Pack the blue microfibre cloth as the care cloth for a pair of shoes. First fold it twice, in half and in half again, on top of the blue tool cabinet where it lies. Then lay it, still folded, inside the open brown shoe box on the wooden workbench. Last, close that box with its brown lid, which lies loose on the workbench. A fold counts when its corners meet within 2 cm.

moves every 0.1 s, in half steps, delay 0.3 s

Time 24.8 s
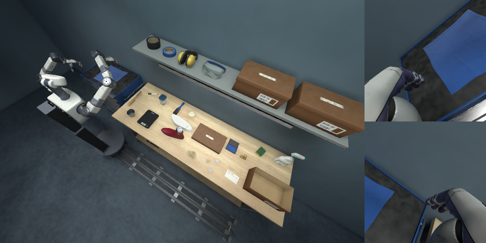C560 R309751575500600500553500585096t515488623i521606624m504606625r487607622l472604602e335731485 L198769578500600500447500415096t515512623i521394624m504394625r487393622l472396602e124770531

hold
B500505501
B500516505
B500532509
B500546513
B501556515
B502560517
B502557516
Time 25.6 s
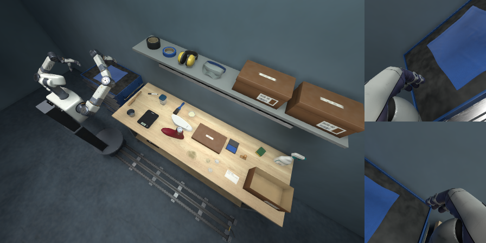C560 R301751579499600500551500586096t515488623i521606624m504606625r487607622l472604602e330731489 L190769581499600501449500414096t515512623i521394624m504394625r487393622l472396602e118770533

B502550514
B502536510
B501520506
hold
hold
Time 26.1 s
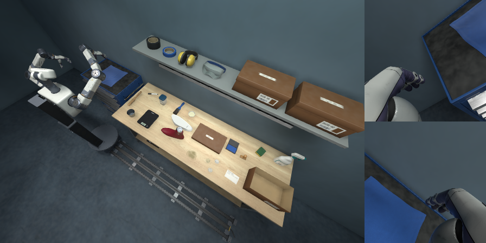C560 R268751599500600500546500589096t515488623i521606624m504606625r487607622l472604602e303731510 L157770595500600500453500412096t515512623i521394624m504394625r487393622l472396602e089770542

hold
hold
hold
hold
hold
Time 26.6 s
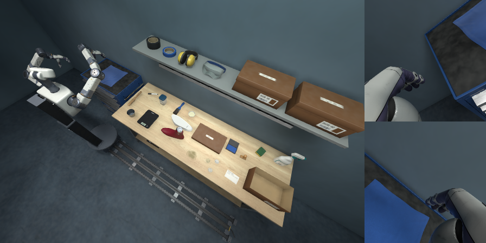C560 R266751600500600500546500589096t515488623i521606624m504606625r487607622l472604602e298731513 L155769596500600500454500411096t515512623i521394624m504394625r487393622l472396602e084770543

hold
hold
hold
hold
R496502502500500503500
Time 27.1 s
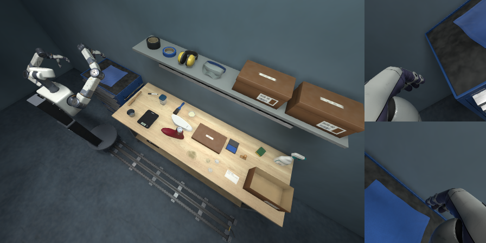C560 R265751601500600500546500589096t515488623i521606624m504606625r487607622l472604602e298731514 L154769596500600500454500411096t515512623i521394624m504394625r487393622l472396602e084770543

R492504503502500507500
R482508505502500516500e503504500
R469510506502502524500e504504498
R459512508504502534500e508504497
R448512508504504542500e511512500
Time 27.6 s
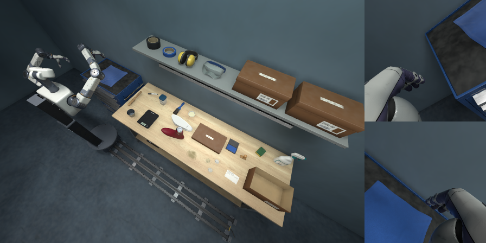C560 R264752601497600501546501589096t515488623i521606624m504606625r487607622l472604602e298731514 L154769596500600500454500411096t515512623i521394624m504394625r487393622l472396602e084770543

R439512509503506552500e513518501
R428506509500510564500e513518501
R424498508498514572500e514518500
R418488505494516582500e517522500
R418476505488520591500e518524498
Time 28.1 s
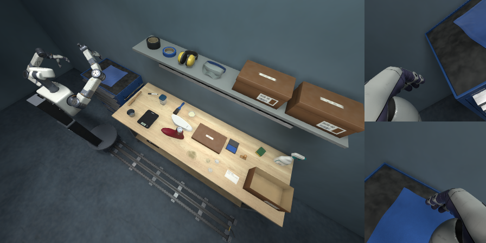C560 R250754603463593504546515587096t515488623i521606624m504606625r487607622l472604602e300733514 L154769596500600500454500411096t515512623i521394624m504394625r487393622l472396602e084770543

R425460506481524598500e518524498
R435446507473528607500e520526497
R449434510465532613500e520528497
R471426516455534617500e521530495
R495420526448534622500e521532495
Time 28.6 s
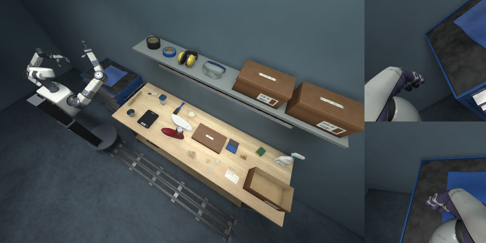C560 R228746605410544509534555576096t515488623i521606624m504606625r487607622l472604602e303738514 L154769596500600500454500411096t515512623i521394624m504394625r487393622l472396602e084770543

R522420535441536629500e521534498
R546426544437536630500e521536495
R572436552436536632500e520530494
R592454554437534630500e518528492
R612480556434534630500
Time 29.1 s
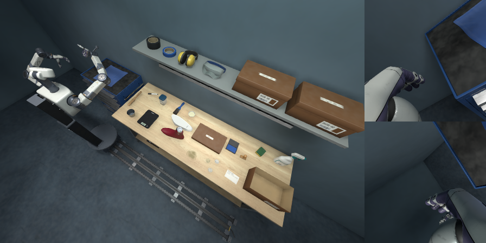C560 R226724613420455540472587541096t515488623i521606624m504606625r487607622l472604602e308745513 L154769596500600500454500411096t515512623i521394624m504394625r487393622l472396602e084770543

R622510555434534630500
R626542550434534628500
R623572539435536626500
R615594527437536622500e517522488
R602610511439538616500e514520491
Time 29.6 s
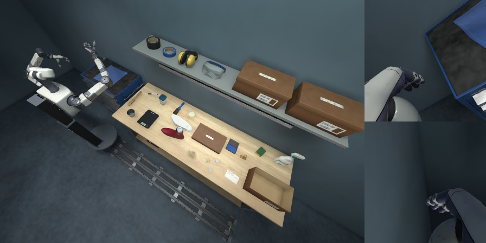C560 R254718628505447585408530524096t515488623i521606624m504606625r487607622l472604602e312752511 L154769596500600500454500411096t515512623i521394624m504394625r487393622l472396602e084770543

R590620498442542608500e511520494
R573624484446544598500e511520491
R560626472449546592500e508518494
R560620460451550586500e511510488
R562604455455552582500e510504493
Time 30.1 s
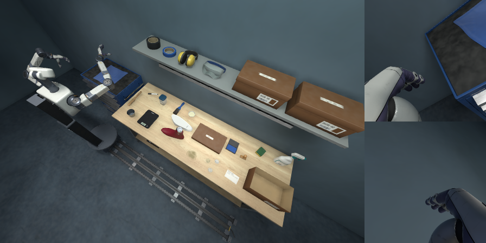C560 R282746631551527582429460558096t515488623i521606624m504606625r487607622l472604602e316758509 L154769596500600500454500411096t515512623i521394624m504394625r487393622l472396602e084770543

R559590449458556576500e510500490
R549578445461554568500e508500491
R540572444463550559500e508500491
R528556447467546549500e506498494
R520546450471540539500e504494496
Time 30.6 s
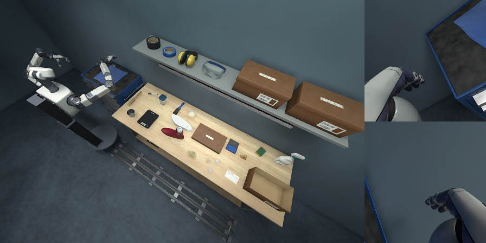C560 R297776619535585538496461592096t515488623i521606624m504606625r487607622l472604602e319761506 L154769596500600500454500411096t515512623i521394624m504394625r487393622l472396602e084770543

R513538454475534532500e504498496
R510528463481528526500e504498496
R506522470484522520500
R502514480489516512500
R500506489493508507500
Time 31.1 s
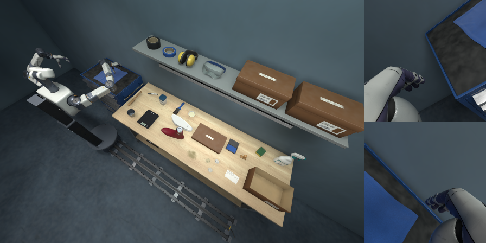C560 R301789605508599507539490592096t515488623i521606624m504606625r487607622l472604602e321761504 L154769596500600500454500411096t515512623i521394624m504394625r487393622l472396602e084770543

hold
hold
hold
hold
Le504510507
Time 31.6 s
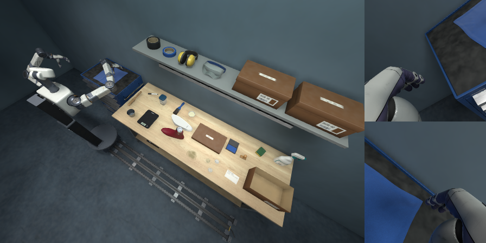C560 R302791601500600500548500588096t515488623i521606624m504606625r487607622l472604602e321761504 L154769596500600500454500411096t515512623i521394624m504394625r487393622l472396602e084770543

hold
Le510520515
Le515524519
Le520530525
Le523534528
Le529542533
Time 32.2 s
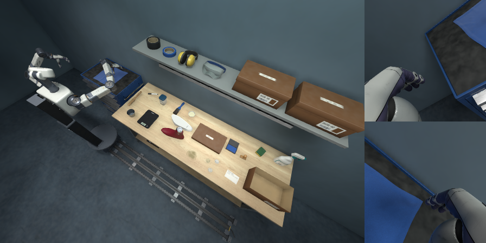C560 R302791601500600500548500588096t515488623i521606624m504606625r487607622l472604602e321761504 L154769596500600500454500411096t515512623i521394624m504394625r487393622l472396602e085772545

Le536544537
Le541544539
Rt500502501i500498501m500498500r500498500l500498501 Lt500498501i500502501m500502500r500502500l500502501e542540537
R502504504t500512501i500488501m500488500r500488500l500491505 L529510516t500489501i500512501m500512500r500512500l500509505e522506523
R506504511t500511501m500488500r500488500 L566520538r500512500e516478524
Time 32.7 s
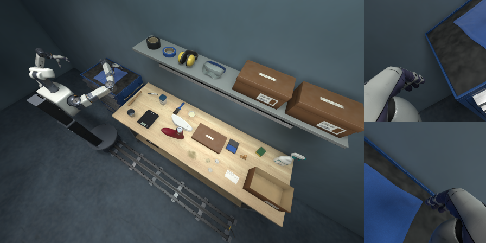C560 R302791601500600500548500588096t515488623i521606624m504606625r487607622l472604602e321761504 L154769596500600500454500411096t515512623i521394624m504394625r487393622l472396602e092782552

R510508515t500513500i500488500m500488500r500488500 L592530554t500487500i500512500m500512500r500512500e522470532
R512510517t500512500i500489500m500488500r500488500l501490503 L602532558t500488500i500511500m500512500r500512500l501511503e542478546
R510510518t500513500i500488500m500488500r500488500l501489502 L603534560t500487500i500512500m500512500r500512500l501511502e552488550
R509506517t500513500i500488500m500488500r500488500l500488501 L602532558t500487500i500512500m500512500r500512500l500512501e572504555
R507508515t500505500i500496500m500495500r500495500l500492500 L601532557501502499500t500495500i500504500m500505500r500505500l500508499e583516554
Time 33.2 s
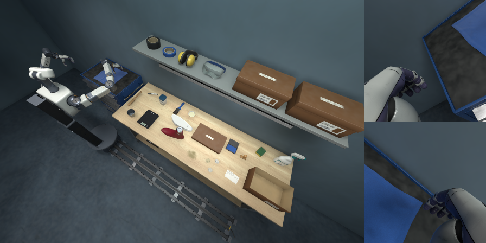C560 R303792603500600500548500588075t515502624i521592625m504593625r488593622l472595607e320761505 L167773603499600500454500411075t515498624i521409625m504407625r488407622l472405607e099783560

R507506515t500503500i500496500m500495500r500495500l500497500 L602532558t500497500i500504500m500505500r500505500l499502499
R509508517t500499500i500499500m500499500l500498500 L603534560t500501500i500501500m500501500l500501500
R512508517t500511499i500493499m500497499l500499500 L602534558t500490499i500507499m500503499
R509508517t500501500i500499500m500499500 L602532558t500499500i500501500m500501500
R509506517t501513498i500493499m500495499 L601532557t500488498i500506499m500504499
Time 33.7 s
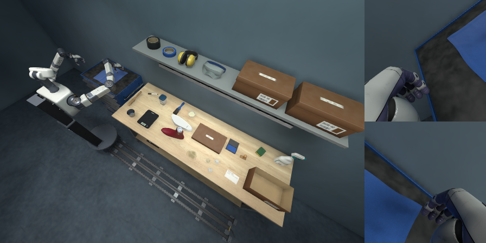C560 R305794607500600500548500588051t515514624i521580626m504580625r488580622l473581609e318762507 L190780616500600500453500412051t515486624i521420626m504420625r488419622l473420609e117784573

R507506515t500497500i500502500m500499500 L602532558t500502500i500498500m500501500
R510508515i500502500 L602534558
R509508517 L602534558501502499500
R509508517500500497500 L602534558
R507508515 L601532560
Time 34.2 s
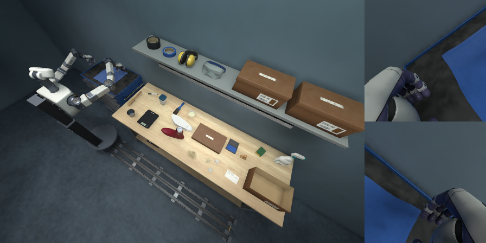C560 R307796611500600500548500588039t516521624i521575625m504576625r488578622l473580609e316763510 L217789632500600500453499412040t515479623i521425625m504424625r488422622l473420609e140786581

R507508515 L601534560
R513512521 L591534558
R518518531 L577534559
R522526543 L557536559
R525530552 L541538558
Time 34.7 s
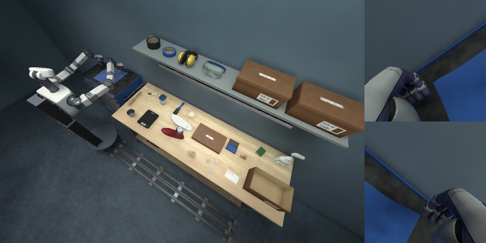C560 R309798615501600500548500588045t515517624i521577625m504577625r488578622l473580609e313763513 L240796645500600499452499412045t515483624i521423625m504423625r488422622l473420609e165783583

R519524541 L522530543
R509512520
hold
hold
L500500500500500500500
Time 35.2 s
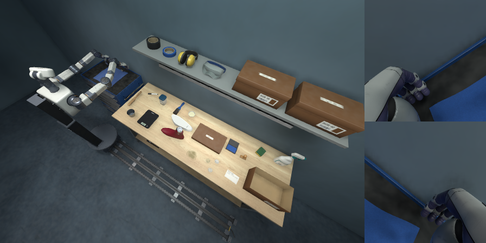C560 R315804625500600499548500588045t515517624i521577625m504577625r488578622l473580609e302765521 L254804658500600499452499412045t515483624i521423625m504423625r488422622l473420609e185775580

hold
hold
R502528507 L500528506
R500552511500500503500 L500554508
R500558511 L500562508
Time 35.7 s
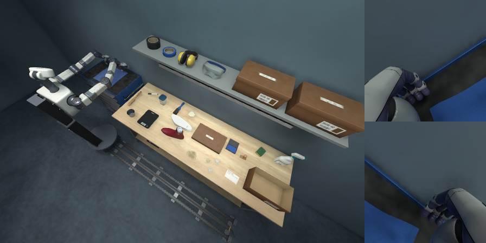C560 R315804625501600500548500588045t515517624i521577625m504577625r488578622l473580609e301765521 L254804659500600500452500412045t515483624i521423625m504423625r488422622l473420609e186775580

R502542510 L502544507
R500530503 L501530501
R499524499 L500524497
R500514497 L500516497
Lt500501501
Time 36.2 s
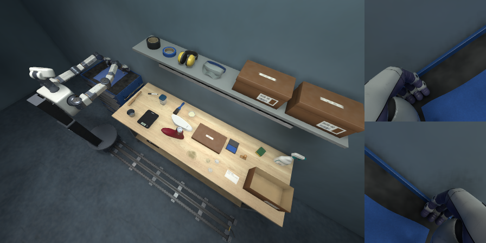C560 R315815627499600499548501588045t515517624i521577625m504577625r488578622l473580609e298770523 L254815660500600500452500412045t515483624i521423625m504423625r488422622l473420609e187779579

Lt500502501
L500508503
Rt500498500 Lt501503500
Rt500498501
Rt500504500i500496500m500496500r500495500l500496500 Lt501496500i500504500m500504500r500505500l500505500
R501506501
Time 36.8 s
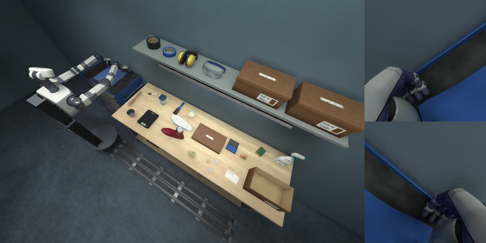C560 R315816627500600500548500588045t515517624i521577625m504577625r488578622l473580609e298771523 L254816660500600500452500412044t514482624i521423625m504423625r488422622l473420609e187780579

Ri500495500m500496500r500495500l500496500 Li500504500m500504500r500505500l500505500
Rt500504500i500496500m500496500r500495500l500496500 Lt500496500i500504500m500504500r500505500l500505500
Ri500496500m500496500r500495500l500496500 Lt500496500i500504500m500504500r500505500l500505500
Rt500499500i500496500m500496500r500495500l500496500 Li500504500m500504500r500505500l500505500
Ri500496500m500496500r500495500l500495500 Lt500495500i500504500m500504500r500505500l500505500
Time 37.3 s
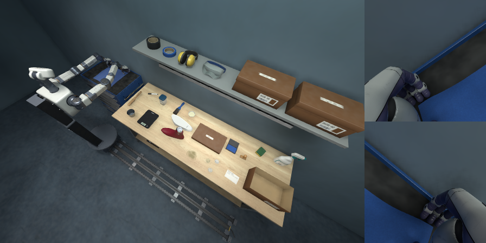C560 R315816627500600500548500588038t515520624i521573625m504573625r488573622l473576609e298771523 L254816660500600500452500412038t515480624i521427625m504427625r488427622l472425609e187780579

Ri500496500m500496500r500495500l500495500 Li500504500m500504500r500505500l500505500
Ri500496500m500496500r500495500l500495500 Lt501495500i500504500m500504500r500505500l500505500
Ri500496500m500496500r500495500l500495500 Lt501494500i500504500m500504500r500505500l500505500
Ri500496500m500496500r500495500l500495500 Li500504501m500504501r500505500l500505500
Ri500496500m500496500r500495500l500494500 Lt500494499i500504500m500504500r500505500l500505500
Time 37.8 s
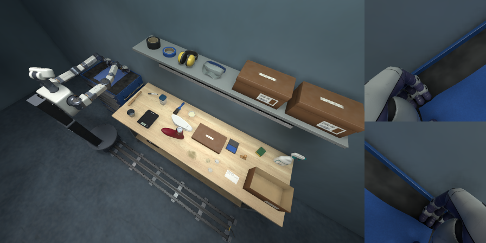C560 R315816627499600500548500588032t515520624i521567625m504567625r488566622l472569609e298771523 L254816660500600500452500412030t514478624i521433625m504433625r488434622l472433609e187780579

Ri500496500m500496500r500495500l500494500 Lt500493500i500505500m500505500r500505500l500505500
Ri500495500m500496500r500494500l500494500 Li500506500m500505500r500505500l500505500
Ri500495500m500496500r500494500l500494500 Lt500494500i500505500m500505500r500505500l500505500
Ri500495500m500496500r500494500l500494500 Lt501493500i500506500m500505500r500505500l500505500
Ri500495500m500496500r500494500l500494500 Lt501492500i500506500m500505500r500506500l500505500
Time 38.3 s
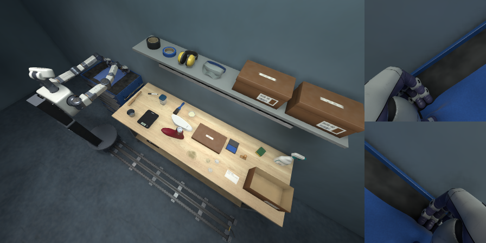C560 R315816627500600500548500588026t515520624i521561625m504561625r488558622l472561609e298771523 L254816660500600500452500412020t515474624i521439625m504439625r488442622l472440609e187780579

Ri500495500m500496500r500494500l501494500 Lt501492500i500506500m500505500r500506500l501505500
Ri500495500m500496501 Lt500497499i500507499m500505500r500505500l501505500
Ri500494499m500496500 Li500507498m500506500
Ri500494499m500495500 Li500506498m500506500
Rm500494500 Lt501489498m500501499
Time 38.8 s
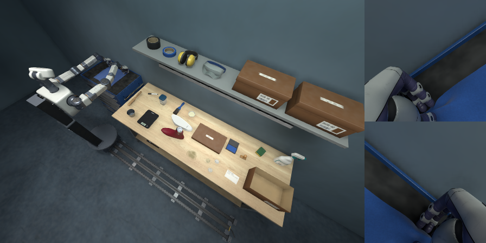C560 R315816627500600500548500588019t516520624i521553626m504555625r487548622l472551610e298771523 L254816660500600500452500412006t515468626i521446626m504447626r487451622l472449609e187780579

Rm500495500 Lt501484496i499505498m500500498
Rt500510499m500499499 Lt502479494i499507497m500501497
Rt500516498i499496498m500499498
Rt501520497i499493497m500498498
Rt501516497m500497499
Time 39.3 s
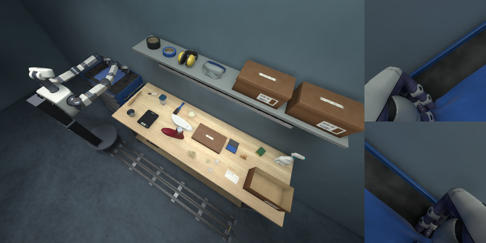C560 R315816627500600500548500588012t516520624i521547625m504547626r488547622l473549610e298771523 L254816660500600500452500412001t514466625i521450625m504449625r488453622l473451609e187780579

Ri499493497m500497499
Rt501513497i499492497m500496499
hold
Rt501513497
Rt501514496
hold
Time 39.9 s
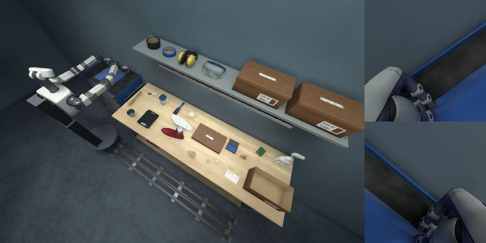C560 R315816627499600500548500588002t516530624i520547625m504546625r488547622l473549610e298771523 L254816660500600500452500412000t515465625i522450625m504449625r488453622l473451609e187780579

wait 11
R503498503 L500502503
R501482501 L499488501
R497462494e519478488 L496466496
R491440483e535468481 L490442485e471488511
R490442479 L490442479e469490509
R494466486 L491468486e483494506
L497494497e496498502
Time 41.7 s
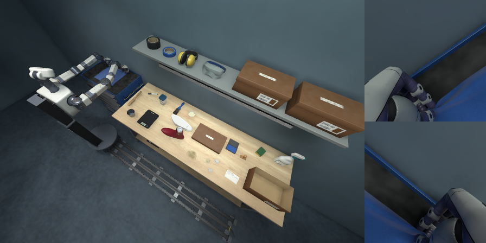C560 R315813627499600500548501588001t516530624i520547625m504546625r488547622l473549610e299770522 L254814660500600499452499412000t515464625i522450626m504449625r488453622l473451609e186780579

hold
hold
hold
hold
hold
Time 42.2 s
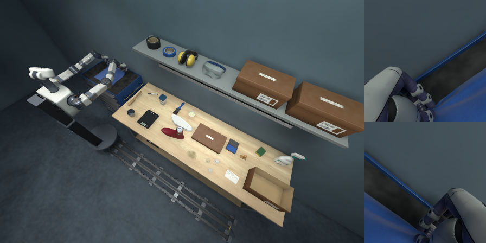C560 R314806624500600500548500588001t516530624i520547625m504546625r488547622l473549610e303766520 L252806657500600500452500412000t515464625i522450626m504449625r488453622l473452609e182778581

hold
R487468476 L487468476
R472434448 L472434448
R461420422499500501500 L457422423499498501500
R454438409496500502500 L454440412
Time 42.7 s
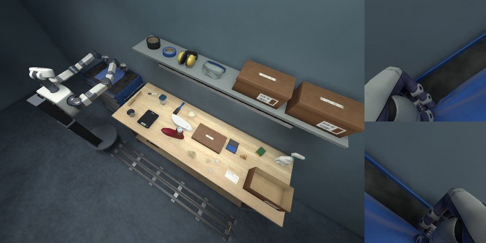C560 R314806624500600500548500588001t516530624i520547625m504546625r488547622l473549610e303766520 L252806657500600500452500412000t515464625i522450626m504449625r488453622l473452609e182778581

R451470404e561484442 L449470408496500502500
R448494404496500502500 L448496407494502503500
R448520404494500503500 L447520405
R449534405 L448534407494500503500
R455546413494500503500 L453546416e435542488
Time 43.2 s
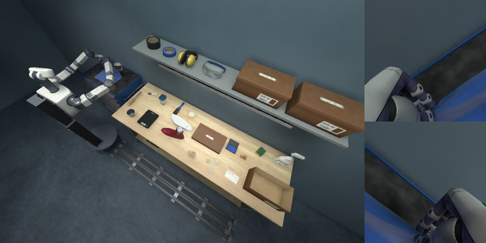C560 R304792606500600499548501588001t515530624i520547625m504546625r488547622l473549610e318761508 L243792640500600500453500412000t515464625i522450626m504449625r488453622l473452609e167782583

R463550426 L460550429494500503500
R466554437e523522470 L464554439
R472550446497500503500e516518474 L470552447e473522488
R481534465 L481534465497500500500e470520488
Le489510495
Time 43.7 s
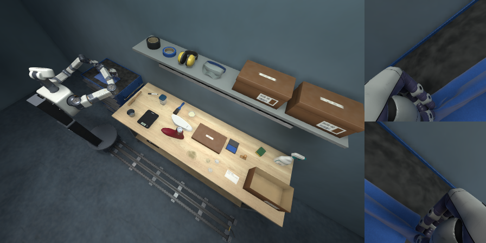C560 R293799586499600497548504588001t515530624i520547625m504546625r488547622l473549610e327766496 L232799620498600498452497412000t515464625i522450626m504449625r488453622l473452609e150793581

L499502499
hold
L500502500499500501500
L500500500
hold
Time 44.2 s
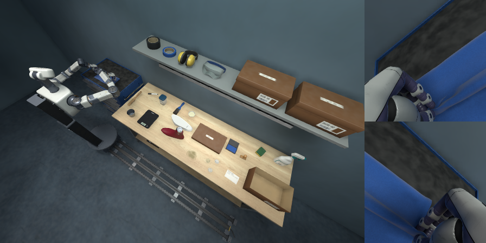C560 R288807577497600496548505588001t515530624i520547625m504546625r488547622l473549610e330768493 L227807611498600496452495412000t515464625i522450626m504449625r488453622l473452609e144797578

R499504499504500496500 L499504499506500497500
R496510496514500491500 L494510494515500493500
R494516492522500488500 L488516489522500488500
R493516490525500488500 L487516488524500487500
R491516492525500485500t501514496 L488516486525500485500
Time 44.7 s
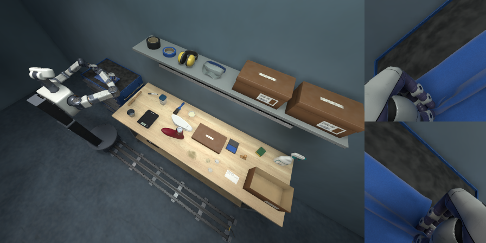C560 R288807577498600496548504588001t515530624i520547625m504546625r488547622l473549610e330768493 L227808611498600496452496412000t515464625i522450626m504449625r488453622l473452609e144798578

R493518493524502487500 L491518489525500485500
R494516494521502490500 L491516492521502490500
hold
hold
L500500500
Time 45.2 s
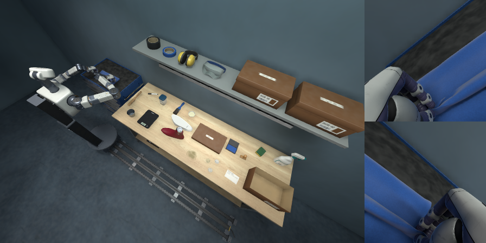C560 R287811576509598516547481586001t515531624i520547625m504546625r488547622l473549610e331773489 L225811609509598517453519414000t515463624i522449626m504449625r488453622l473452609e133804573

hold
Rr500501500 Lt502485495l500499500
Rt500507498i501500500m500505500r499508501l498506501 Lt501493497i499501499m500496500r499493501l498494501
Rt500496500i501517502m500515501r499521502l497518501 Lt501508500i500483502m500486501r499484501l497481502
Rt500487501i500523501m500526502r499529501l499525500 Lt500518500i500475501m500482500r499475501l499475501
